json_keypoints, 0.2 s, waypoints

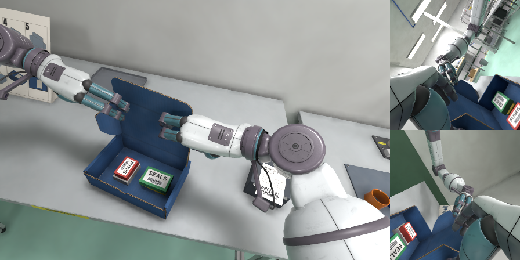R 740 -75 212, 32 57 -76, -35 81 47, 60, tips 21 17 153, 30 97 155, 6 97 155. L 720 122 211, 45 -48 -75, 16 87 -47, 60, tips 21 -17 153, 30 -97 155, 5 -98 154. Base. Camera 454 -207 599, 63 23 -74, 46 -88 13
{"right": {"points": [701.3, -143.0, 302.9, 753.6, -106.9, 193.6, 725.8, -42.1, 230.6], "thumb": [21.4, 17.3, 152.8], "index": [30.2, 97.3, 155.2], "middle": [5.5, 97.3, 155.0]}, "left": {"points": [666.6, 180.2, 301.2, 726.4, 157.0, 192.2, 714.0, 87.3, 229.6], "thumb": [21.4, -16.8, 152.8], "index": [29.7, -97.0, 154.6], "middle": [5.4, -97.6, 154.2]}, "base": [0.0, 0.0, 0.000]}

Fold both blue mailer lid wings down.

{"right": {"points": [700.4, -138.5, 302.1, 752.5, -101.6, 193.2, 725.1, -38.1, 229.7], "thumb": [21.3, 19.0, 152.8], "middle": [5.9, 97.4, 154.5]}, "left": {"points": [666.7, 174.9, 301.1, 726.4, 151.2, 192.5, 714.5, 83.0, 229.1], "thumb": [21.5, -18.3, 152.8], "index": [29.8, -96.9, 154.6], "middle": [5.4, -97.5, 154.2]}, "base": [0.1, 0.0, 0.000]}
